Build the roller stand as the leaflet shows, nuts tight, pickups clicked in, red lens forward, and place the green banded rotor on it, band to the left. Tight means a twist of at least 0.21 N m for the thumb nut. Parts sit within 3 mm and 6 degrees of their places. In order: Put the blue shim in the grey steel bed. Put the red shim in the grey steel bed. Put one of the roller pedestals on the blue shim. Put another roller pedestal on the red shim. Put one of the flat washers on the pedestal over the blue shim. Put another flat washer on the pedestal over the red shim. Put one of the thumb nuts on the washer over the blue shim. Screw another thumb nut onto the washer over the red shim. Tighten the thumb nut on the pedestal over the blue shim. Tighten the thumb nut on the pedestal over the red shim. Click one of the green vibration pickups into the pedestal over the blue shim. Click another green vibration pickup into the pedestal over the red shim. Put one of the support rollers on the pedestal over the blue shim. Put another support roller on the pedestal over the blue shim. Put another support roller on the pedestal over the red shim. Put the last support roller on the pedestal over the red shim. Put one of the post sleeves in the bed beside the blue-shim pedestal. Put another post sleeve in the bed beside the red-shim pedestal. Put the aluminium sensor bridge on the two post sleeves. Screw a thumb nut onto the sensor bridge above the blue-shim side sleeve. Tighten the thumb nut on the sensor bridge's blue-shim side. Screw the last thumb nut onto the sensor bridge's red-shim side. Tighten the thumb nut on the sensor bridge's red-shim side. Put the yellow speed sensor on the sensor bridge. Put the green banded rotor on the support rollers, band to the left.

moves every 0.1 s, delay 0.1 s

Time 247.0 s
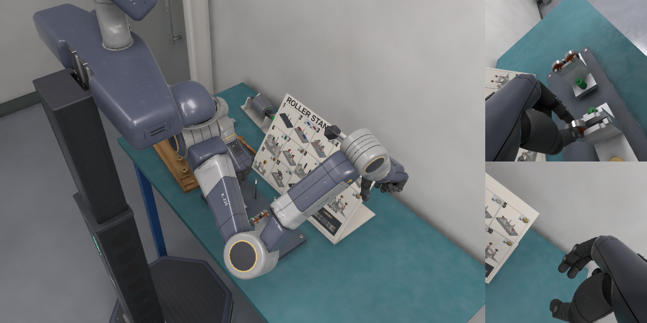C546 R572691412500600500580500560037t515521624i524573625m506573625r490541566l478539560e499689368 L491753474502600497435503576000t515464625i516445626m507455563r490457556l478458551e415730537

L498504500
L499501500
hold
hold
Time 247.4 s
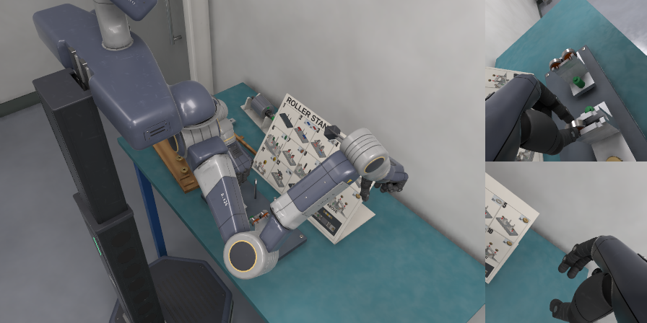C546 R572691412500600500580500560037t515521624i524573625m506573625r490541566l478539560e499689368 L491754474502600497435503576000t515465625i516445626m507455563r490457556l478458551e415730537

Lt502490497i502510497
Lt501497499i501503499
Lt500501500i500499500
Lt500502500i499498500
Lt500503500i499497500
Lt500504500i499496500
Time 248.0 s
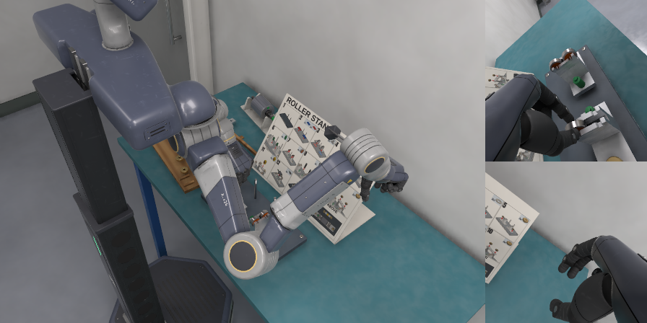C546 R572691412500600500580500560037t515521624i524573625m506573625r490541566l478539560e499689368 L491754474502600497435503576004t515468625i516442626m507455563r490457556l478458551e415730537

L498500500t500508499i499491499m500499503r500502504l500500503
Lt500505499m500501504r500501504l500501503
Lt500501500m500501508r500502507l501502506
Li500499500m500500505
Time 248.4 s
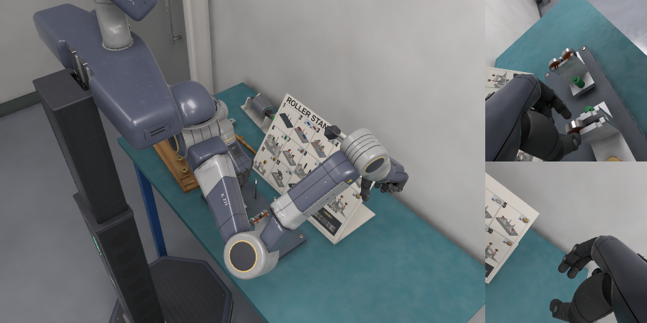C546 R572691412500600500580500560037t515521624i524573625m506573625r490541566l478539560e499689368 L491754474502600497435503576013t515473624i515434625m507456569r490459562l479460556e415730537

L499498500m499499504r500500503l500500503
L499491500m499500502r500500502l500500502
L498483503m500500502r500500502
L494483516m500500502e499497509
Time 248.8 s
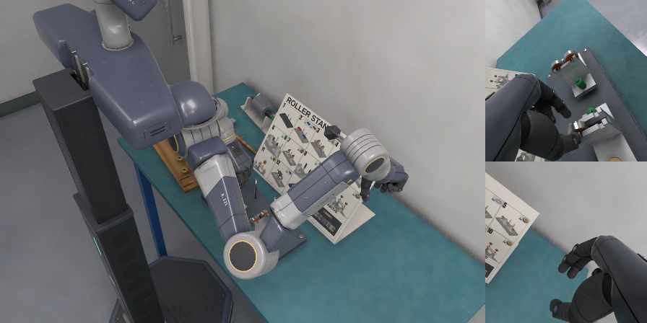C546 R572691412500600500580500560037t515521624i524573625m506573625r490541566l478539560e499689368 L490749475502600497435503576012t515472625i515434626m506456572r490460565l478461559e417729538

L491487530m500500502r500500501
L487495543500501500500l500500501
L485501549500502500500
L484505552e468502496
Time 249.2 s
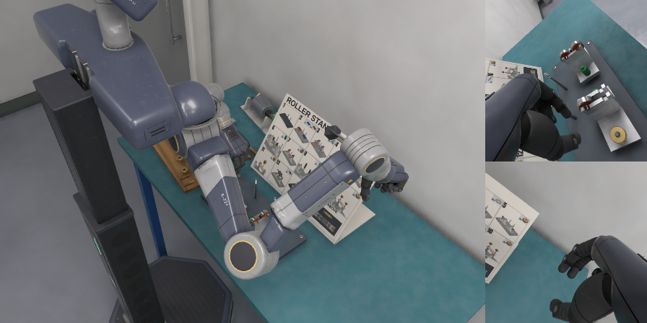C546 R572691412500600500580500560037t515521624i524573625m506573625r490541566l478539559e499689368 L486747491502600497436504577012t515472625i515435626m506456574r490460566l478461560e406730538

L484506552500501500500e472499500
L485506553
L485506553500502501500
L484506553
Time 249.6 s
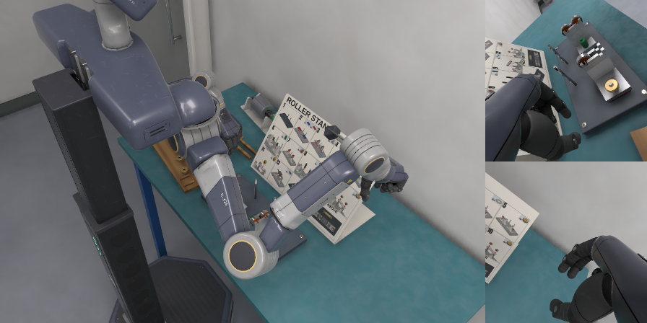C546 R572691412500600500580500560037t515521624i524573625m506573625r490541566l478539560e499689368 L481750513503600496437504578012t515472625i515435626m506456574r490460566l478461560e395729540

L484505553
L484505552500501500500
L485505552
L485505553501501500500
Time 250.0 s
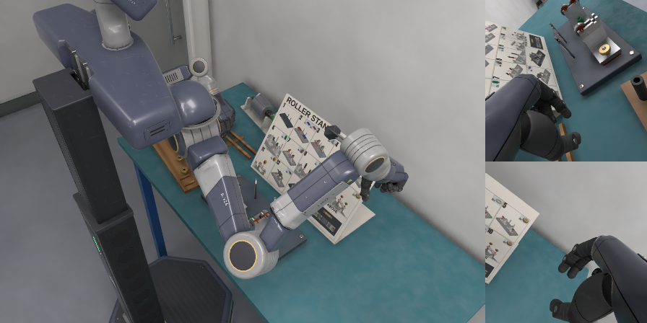C546 R572691412500600500580500560037t515521624i524573625m506573625r490541566l478539560e499689368 L474752539503600496438505579012t515472625i515435626m506456574r490460566l478461560e389726545

L485505553
L485505552500501500500
L485505552e496484523
L485505552500501500500e498483525
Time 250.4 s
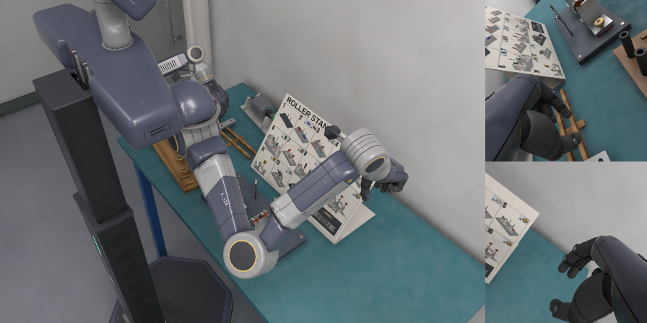C546 R572691412500600500580500560037t515521624i524573625m506573625r490541566l478539560e499689368 L468755562503600496440505579012t515472625i515435626m506456574r490460566l478461560e387720554

L485505552500501500500e501483524
L486506552500501500500e503483523
L486505551501501500500
L486505549501501500500
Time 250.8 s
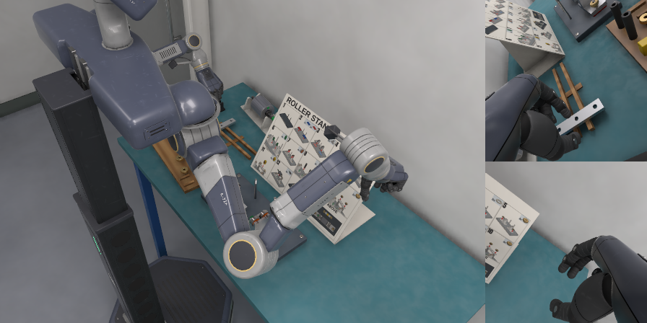C546 R572691412500600500580500560037t515521624i524573625m506573625r490541566l478539559e499689368 L462757585503600496441505580012t515472625i515435626m506456574r490460566l478461560e388713564

L487505545
L491510530500501500500
L495514514
L497510504
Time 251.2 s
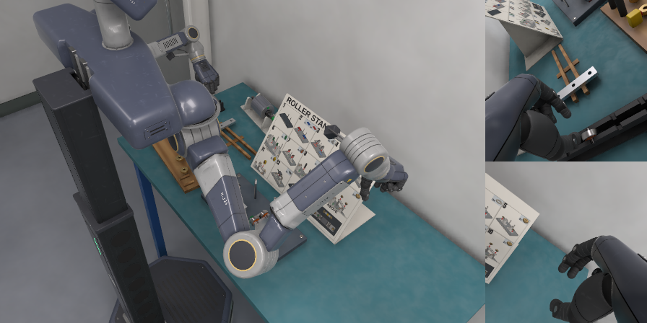C546 R572691412500600500580500560037t515521624i524573625m506573625r490541566l478539560e499689368 L459762596503600495442505581012t515472625i515435626m506456574r490460566l478461560e392708569

hold
hold
hold
L500505499
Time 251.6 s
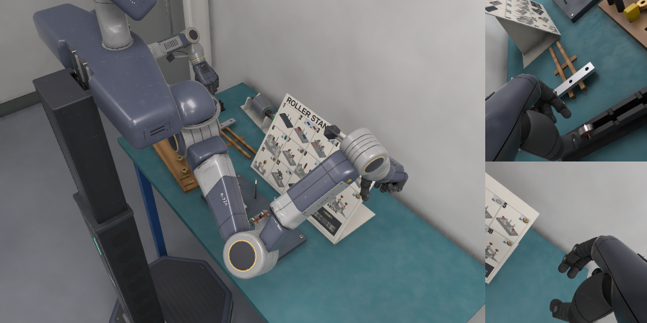C546 R572691412500600500580500560037t515521624i524573625m506573625r490541566l478539559e499689368 L459762596503600496442505581012t515472625i515435626m506456574r490460566l478461560e392709569

L500511499501500500500
L500516498
L500517498
L500516498
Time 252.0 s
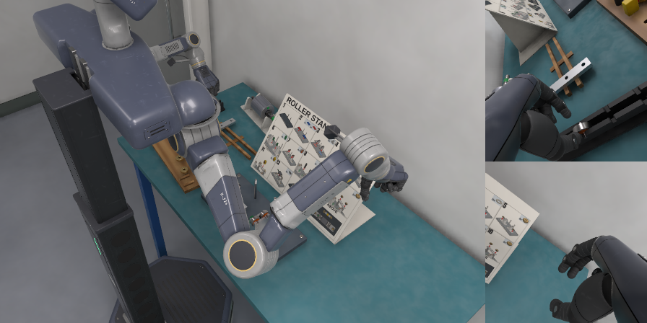C546 R572691412500600500580500560037t515521624i524573625m506573625r490541566l478539560e499689368 L459768596503600497442504581012t515472625i515435626m506456574r490460566l478461560e393710568

L499513499e503499501
L499507500
hold
hold
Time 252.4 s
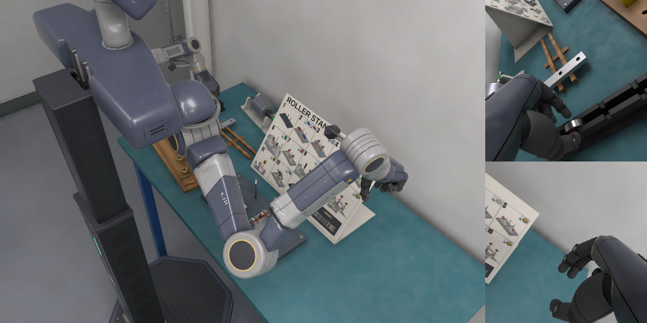C546 R572691412500600500580500560037t515521624i524573625m506573625r490541566l478539559e499689368 L460772596503600497442504581012t515472625i515435626m506456574r490460566l478461560e394710568

hold
Lt500494500i500505500
hold
Lt500494500i501506500
Lt500494500i501506500
Lt500494500i501506500
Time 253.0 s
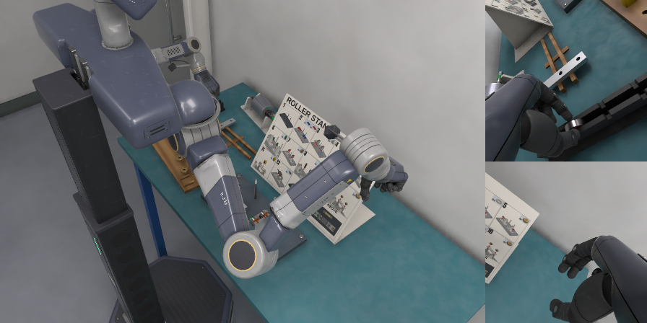C546 R572691412500600500580500560037t515521624i524573625m506573625r490541566l478539560e499689368 L460772596503600497442504581003t516466625i516440626m506456574r490460566l478461560e394710568

Lt499499499i500506500
Lt499496499i500503499
Lt500494498i501504498m500500498r500500498l501500498
Lm500500497r500500497
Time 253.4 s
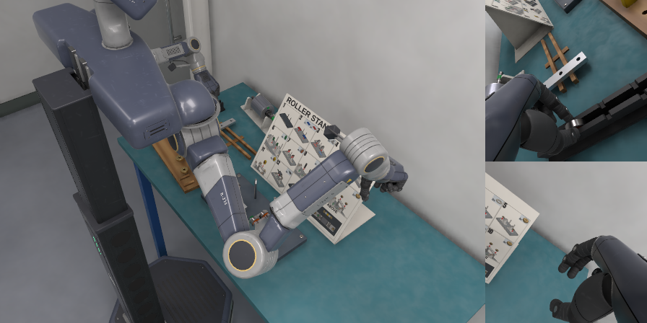C546 R572691412500600500580500560037t515521624i524573625m506573625r490541566l478539559e499689368 L460772596503600497442504581001t516466625i516444626m506456574r490460566l478461560e394710568

Ll500500497
L499500499m500500498r500500498
hold
hold
hold
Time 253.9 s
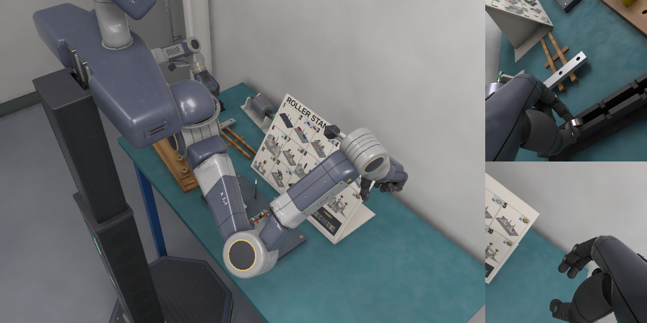C546 R572691412500600500580500560037t515521624i524573625m506573625r490541566l478539560e499689368 L459772596503600497442504581001t516465625i516443626m506456570r490460562l478461556e393710568

L499496499
L499488499
L499482500
L499480500
L499485500
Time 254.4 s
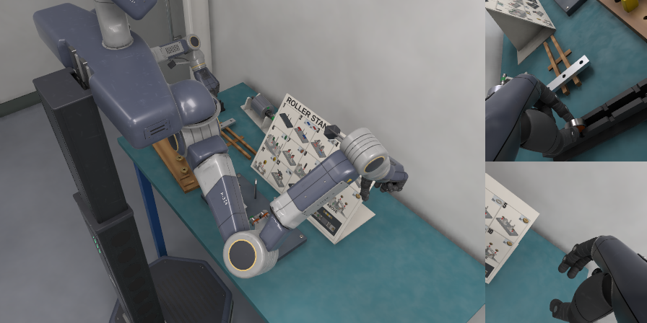C546 R572691412500600500580500560037t515521624i524573625m506573625r490541566l478539560e499689368 L460766596503600497442504581000t515464625i516443626m506456570r490460562l478461556e392709568

L499492500
hold
hold
hold
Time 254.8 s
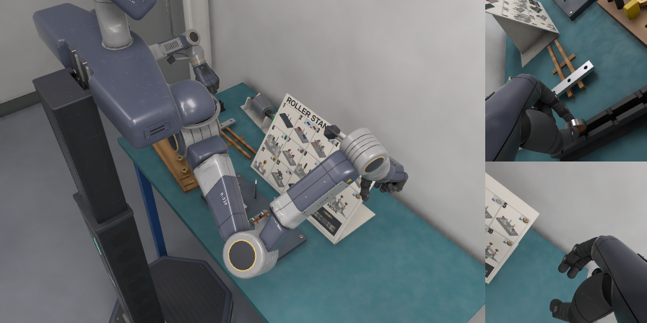C546 R572691412500600500580500560037t515521624i524573625m506573625r490541566l478539560e499689368 L460764596503600497442504581000t515464625i516443626m506456570r490460562l478461556e392709569

L500491497t501491497i501509497m500500499r500499499l501499499
L500481493t501487496i501512496m500500497r500499498l501499498
L501469488i502513496r500500497l501499498
L502460483m500500497r500500497l500500498e491496502
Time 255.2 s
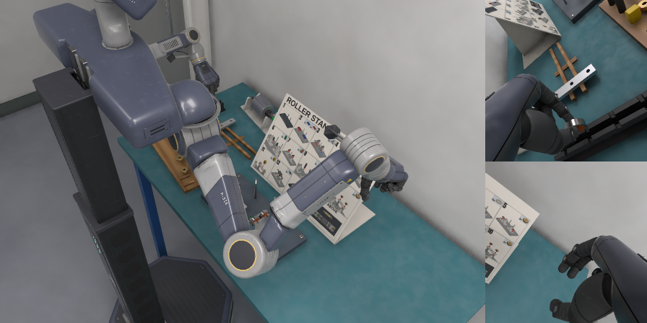C546 R572691412500600500580500560037t515521624i524573625m506573625r490541566l478539560e499689368 L460758594503600497442504581000t515464625i516444626m506456568r490459561l479460555e390709568

L504459474m500500497l500500498e490498500
L506465464500499501500m500500497r500499498l500500498e493503495
L508477455e495510489
L509488450m500499498r500499498l500499498e497514485
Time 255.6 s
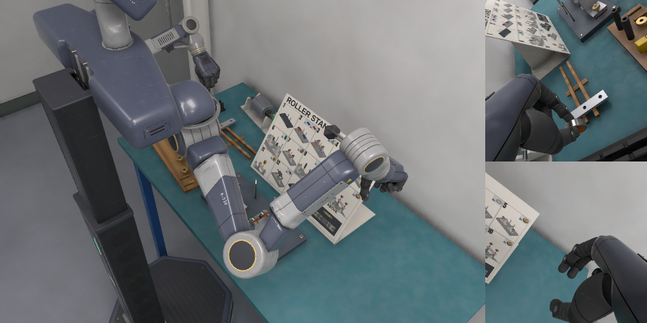C546 R572691412500600500580500560037t515521624i524573625m506573625r490541566l478539560e499689368 L463742578502600498441503581000t515464625i517444626m506456565r490458558l479459552e386710566

L509495448e499516482
L509498448499499500500e501517481
L509500447t502488496m500500499r499499499e502517481
L509500447500499500500e504515482
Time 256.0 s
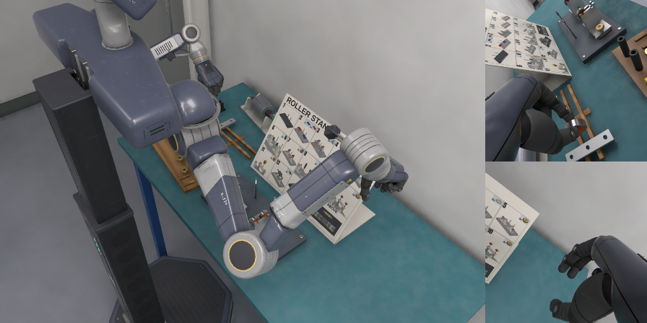C546 R572691412500600500580500560037t515521624i524573625m506573625r490541566l478539560e499689368 L467740558502600497440503580000t515464625i517444626m506455563r490458556l478458551e386717558

L509499447e506514483
L509499448e508513484
L509499448e509512485
L509499448500499500500e511511486
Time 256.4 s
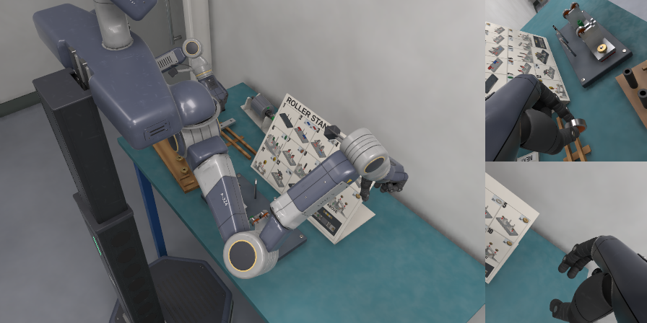C546 R572691412500600500580500560037t515521624i524573625m506573625r490541566l478539559e499689368 L471740535501600498440503580000t516464625i517444626m506455563r490457556l478458551e389723551

L509500447e513510487
L509500447500499499500e515509488
L509499448
L509499448499499500500
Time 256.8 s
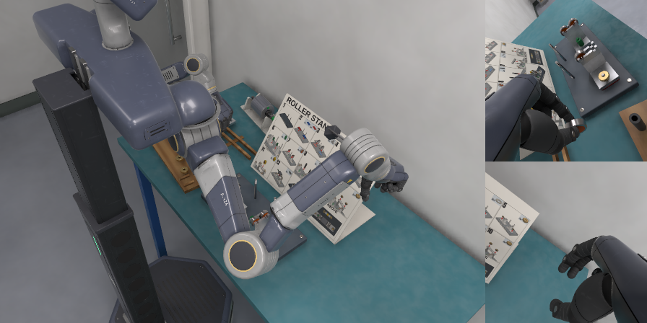C546 R572691412500600500580500560037t515521624i524573625m506573625r490541566l478539560e499689368 L476740509501600498438502579000t516464625i517444626m506455563r490457556l478458551e396727546

L509499448
L509499448500499499500
L508499448
L508500448500499500500
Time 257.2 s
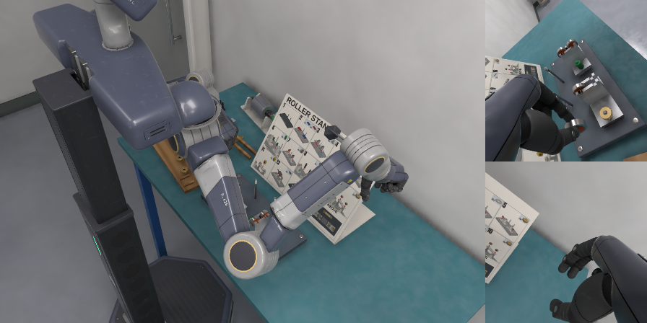C546 R572691412500600500580500560037t515521624i524573625m506573625r490541566l478539560e499689368 L480740486501600498437502578000t516464625i517444626m506455563r490457556l478458551e408729542

L508503451
L508507458
L505512474
L501516491
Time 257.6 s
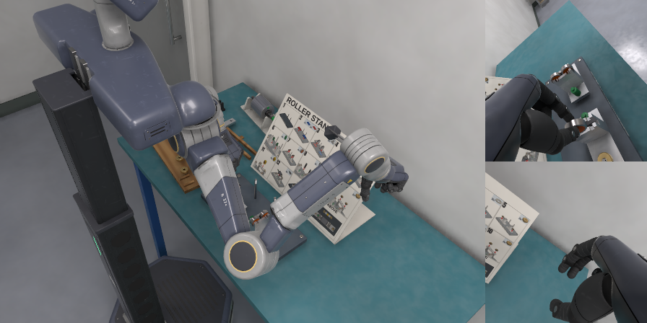C546 R572691412500600500580500560037t515521624i524573625m506573625r490541566l478539560e499689368 L483743469500600499437501578000t516464625i517444626m506455563r490457556l478458551e420728539

L499511500
hold
L499500501
hold
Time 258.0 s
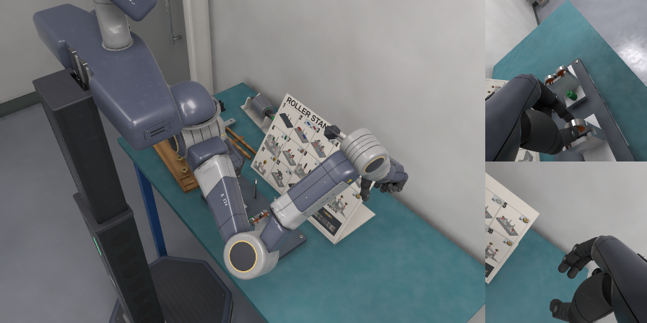C546 R572691412500600500580500560037t515521624i524573625m506573625r490541566l478539560e499689368 L484746468501600498437502578000t516464625i517444626m506455563r490457556l478458551e417729538

hold
hold
L498499501
hold
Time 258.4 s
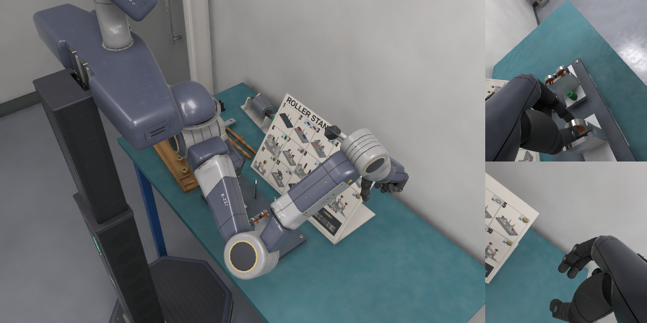C546 R572691412500600500580500560037t515521624i524573625m506573625r490541566l478539560e499689368 L484747468501600498437502578000t516464625i517444626m506455563r490457556l478458551e417729538

L498500501
hold
hold
hold
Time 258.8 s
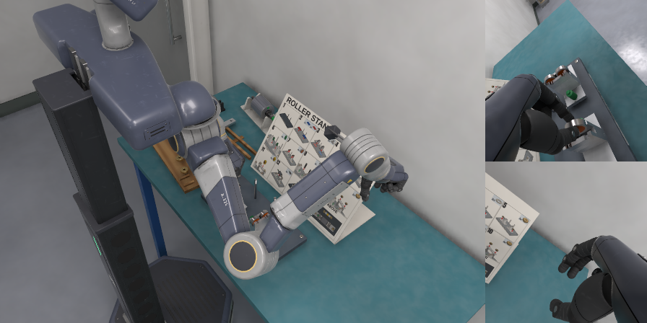C546 R572691412500600500580500560037t515521624i524573625m506573625r490541566l478539560e499689368 L484747469501600498437502578000t516464625i517444626m506455563r490457556l478458551e417729538

L497500499502498501500t503488496i502513495
L496501497505497503500
L497503495509498506500
L499504495511499508500
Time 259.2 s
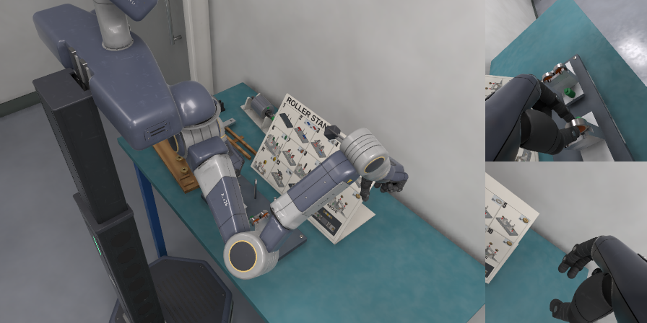C546 R572691412500600500580500560037t515521624i524573625m506573625r490541566l478539559e499689368 L483748467494600508435490575000t517464625i517444626m506455563r490457556l478458551e424728538

L500504496510500508500
L501503497507500506500
L501502497504500503500
L500501497
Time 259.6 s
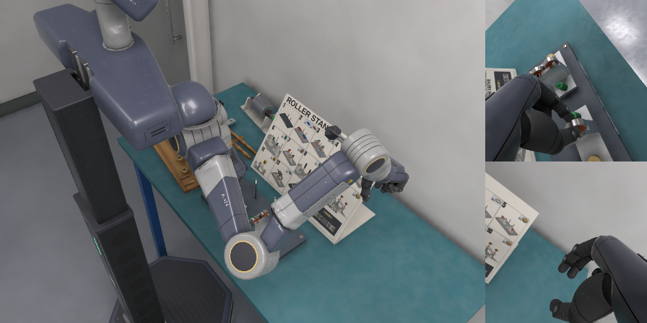C546 R572691412500600500580500560037t515521624i524573625m506573625r490541566l478539559e499689368 L483749466487598517436478574000t517464625i517444626m506455563r490457556l478458551e435723538

L500500498
L500500499499500499500
L498501502495500496500
L495501505491500493500
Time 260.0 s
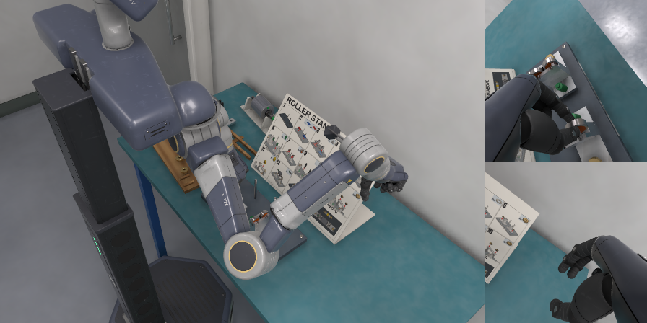C546 R572691412500600500580500560037t515521624i524573625m506573625r490541566l478539560e499689368 L484750466489598514436482574000t517464625i517444626m506455563r490457556l478458551e433724538

L493501506489500491500e451516500
L493501506488500490500e446516492
L495502504491500492500e457512488
L498502502495500496500e475507490
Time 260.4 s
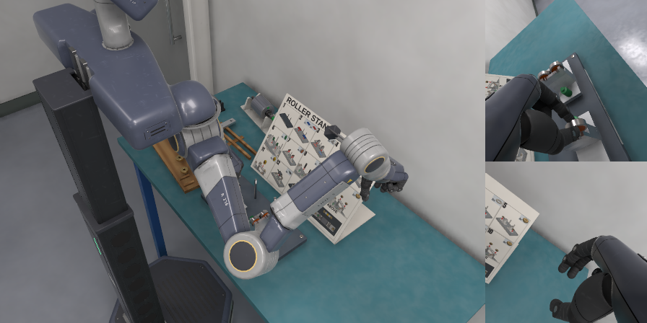C546 R571691412500600500580500560037t515521624i524573625m506573625r490541566l478539559e499689368 L482751467502600497435503576000t517464625i517444626m506455563r490457556l478458551e412731535

L501502503498500498500
L501502503
L500501502
hold
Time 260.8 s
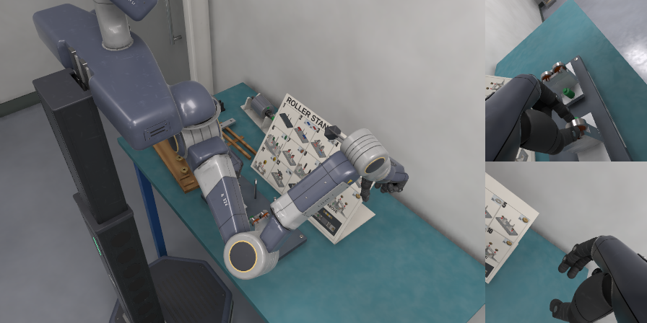C546 R572691412500600500580500560037t515521624i524573625m506573625r490541566l478539560e499689368 L483751468503600496435505576000t517464625i517444626m506455563r490457556l478458551e409732534

hold
hold
hold
hold
hold
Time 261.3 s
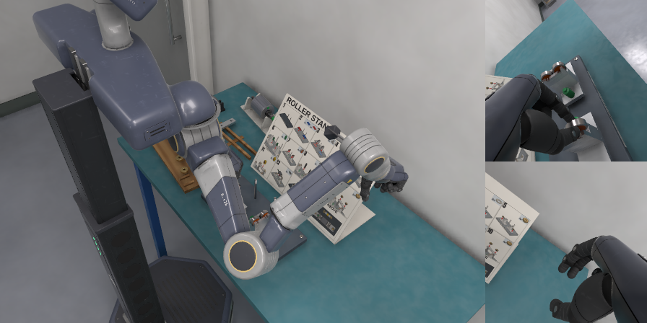C546 R572691412500600500580500560037t515521624i524573625m506573625r490541566l478539560e499689368 L483751468503600497435505576000t517464625i517444626m506455563r490457556l478458551e409732534

L500501502
L500503502
L500505501
L499506500
L498504500
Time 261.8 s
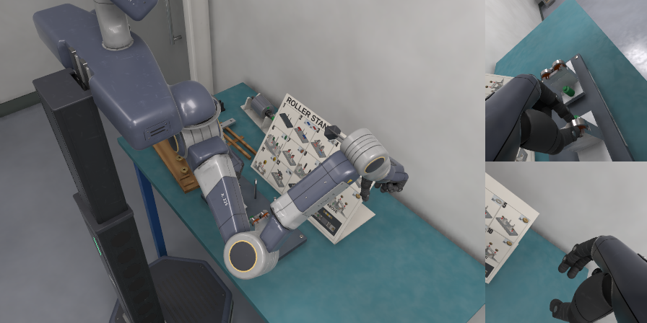C546 R572691412500600500580500560037t515521624i524573625m506573625r490541566l478539560e499689368 L484753469503600497435505576000t517464625i517444626m506455563r490457556l478458551e408732534

hold
hold
hold
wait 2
L498500500
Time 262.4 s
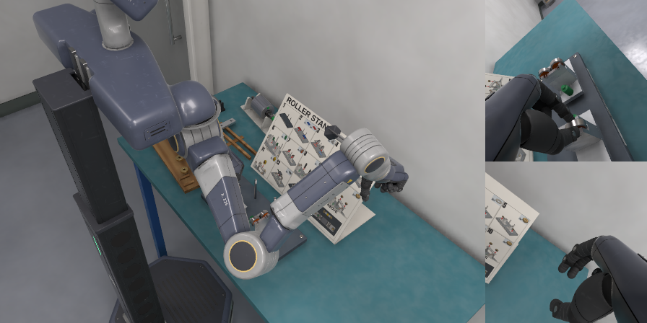C546 R572691412500600500580500560037t515521624i524573625m506573625r490541566l478539560e499689368 L484754469503600497435505576000t517464625i517444626m506455563r490457556l478458551e408732533

hold
hold
Lt501491497i500509496
Lt500497499i500503499
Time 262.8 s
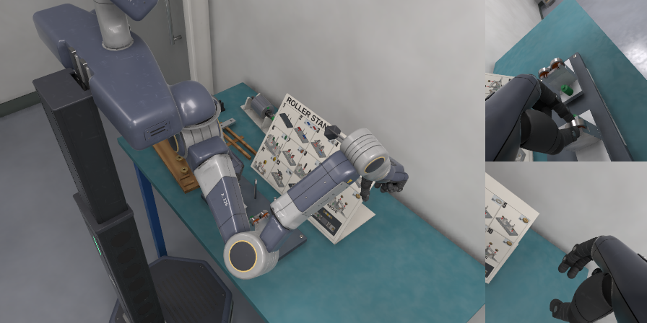C546 R572691412500600500580500560037t515521624i524573625m506573625r490541566l478539560e499689368 L484754469503600497435505576000t516465625i516444625m506455563r490457556l478458551e408732533

Lt500501500i500499500
Lt501502500i501498500
Lt500503500i500497500
Lt500504500i500496500
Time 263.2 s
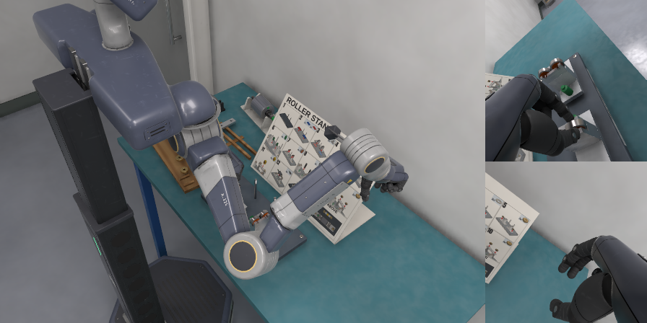C546 R572691412500600500580500560037t515521624i524573625m506573625r490541566l478539560e499689368 L484754469503600497435505576004t516467625i517441626m506455563r490457556l478458551e408732533

Lt500507500i499492500m500502503r500500503l500501504
Lt499504500m500503505r500501504l500501503
Li499496500m500500506r500502507l501502506
Li499499500m500500504r500501504l500501503
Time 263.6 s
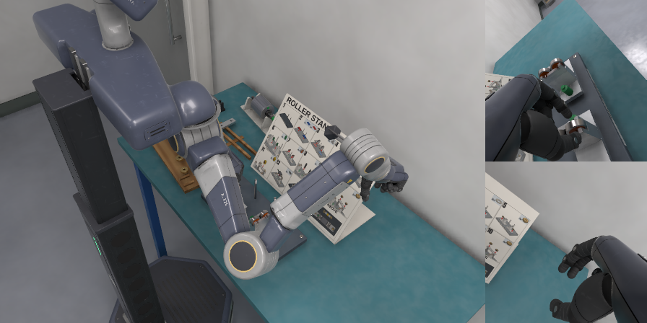C546 R572691412500600500580500560037t515521624i524573625m506573625r490541566l478539559e499689368 L484754469503600497435505576012t516472625i516434626m506457568r490459562l478460556e408732533

L498499500r500499503l500500503
L498493500m500500502r500500502l500500502
L498486500m500500502r500500502l501501502
L498479501m500500502l501500501
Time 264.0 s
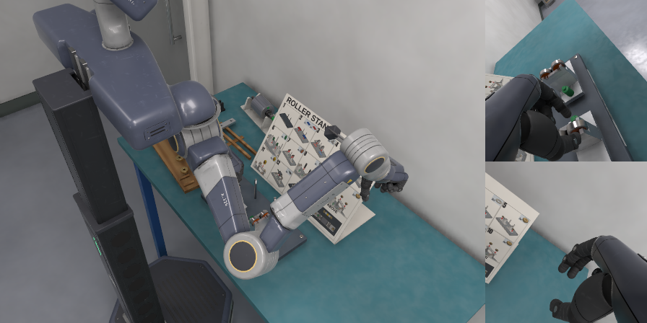C546 R572691412500600500580500560037t515521624i524573625m506573625r490541566l478539559e499689368 L483750469503600497435505576012t515472625i515434626m506457571r490459564l478461559e409732534

L499475501m500500502r500501501l501500501
L499477500m500500502r500501501
L498482500m500500502
L498490500m500500502r500500501
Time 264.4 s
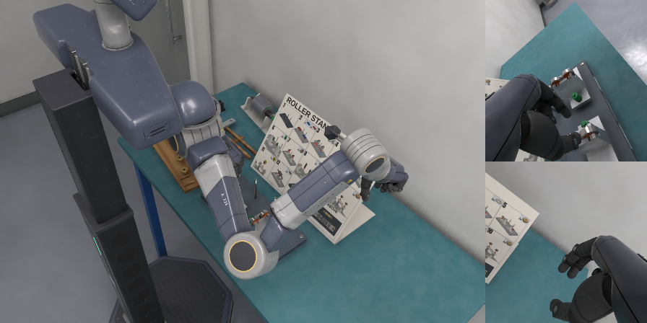C546 R572691412500600500580500560037t515521624i524573625m506573625r490541566l478539560e499689368 L483741469503600497435505576012t515472625i515434626m507457573r490460565l479461559e417730537

hold
hold
hold
B497498500
B487494500
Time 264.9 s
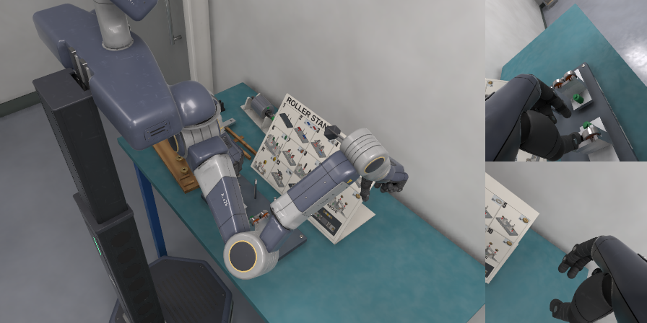C546 R572691412500600500580500560037t515521624i524573625m506573625r490541566l478539560e499689368 L483741468503600497435505576012t515472625i515434626m507457574r490460566l479461560e418729537

B474488500
B461481500
B453477500
B448475500
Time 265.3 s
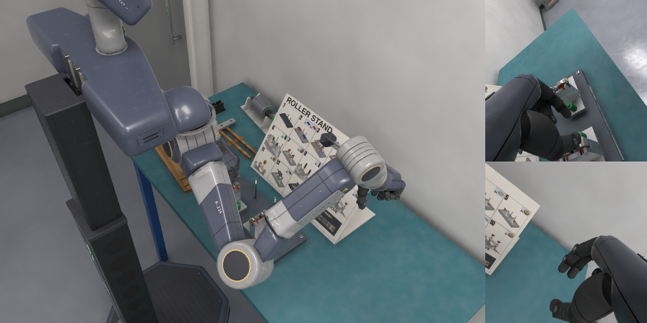C546 R565691400500600500580500560037t515521624i524573625m506573625r490541566l478539560e491689353 L477741457503600496435505576012t515472625i515434626m507457574r490460566l479461560e410729522

B448475500
B452477501
B461481501
B473486500
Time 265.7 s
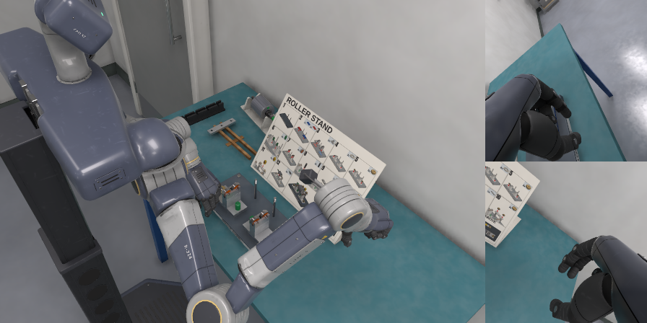C546 R554691377500600501580500561037t515521624i524573625m506573625r490541566l478539560e481689333 L465741434503600497435505576012t515472625i515434626m507457574r490460566l479461560e399729502

B486493500
hold
hold
hold
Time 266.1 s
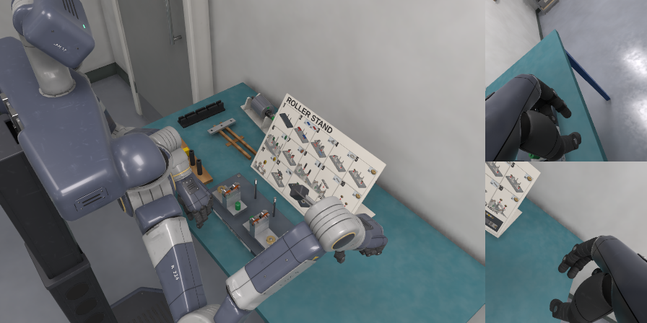C546 R551691372500600501580500561037t515521624i524573625m506573625r490541566l478539560e480689329 L463741429503600497435505576012t515472625i515434626m507457574r490460566l479461560e397729498

hold
hold
hold
hold
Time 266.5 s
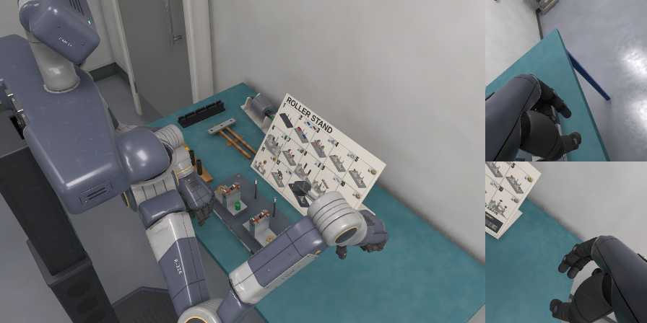C546 R552691373500600500580500561037t515521624i524573625m506573625r490541566l478539560e479689329 L463741429503600497435505576012t515472625i515434626m507457574r490460566l479461560e398729498

hold
R499499502
Lt500501500i500498500m500499501
Lt499510502i500487502m499499513
